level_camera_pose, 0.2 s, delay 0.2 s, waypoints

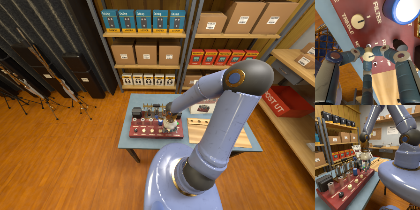R 79 691 318, 0 100 0, 77 0 64, 18, tips 0 -15 146, 16 10 146, -16 9 146. Base. Head 0 52. Camera 795, 0 79 61, 100 0 0
R520673330500600500577500564018t500500500i500500500m500500500 B500500500 E500500

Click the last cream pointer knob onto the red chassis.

R519675329503600501577497564004t500509496i486494493m513493493 B500501500 E498500
